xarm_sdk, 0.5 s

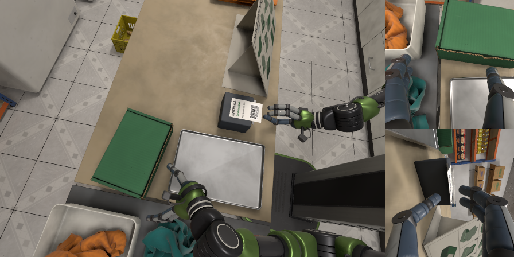R 358 -159 77, 100 5 -6, 6 0 100, 32, tips 0 -25 145, 12 24 147, -12 24 146. L 648 190 118, 67 -3 -74, -4 -100 0, 126, tips 0 75 146, 12 -74 147, -12 -74 147. Base. Camera 590 201 727, 3 -34 -94, -97 -24 5
right.set_servo_cartesian([357.9, -159.2, 76.8, 93.3, -0.1, 92.7])
right.set_gripper_position(214)
right.move_thumb(0.0, -25.0, 144.9)
right.move_index(11.5, 23.8, 146.5)
right.move_middle(-11.5, 23.8, 146.3)
left.set_servo_cartesian([647.6, 189.7, 118.3, 180.0, -42.1, -2.1])
left.set_gripper_position(850)
left.move_thumb(0.0, 75.2, 145.8)
left.move_index(11.5, -73.8, 146.7)
left.move_middle(-11.5, -73.8, 146.8)
base.move(0.0, 0.0, 0.0)

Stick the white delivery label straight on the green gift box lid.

right.set_servo_cartesian([372.1, -158.4, 75.9, 93.3, 0.0, 92.8])
right.set_gripper_position(216)
right.move_thumb(0.0, -25.3, 145.0)
right.move_index(11.5, 23.3, 146.6)
left.set_servo_cartesian([647.6, 189.7, 118.2, 179.9, -42.1, -2.1])
left.set_gripper_position(849)
left.move_thumb(0.0, 74.3, 146.2)
left.move_index(11.5, -74.1, 147.1)
left.move_middle(-11.5, -73.5, 146.3)
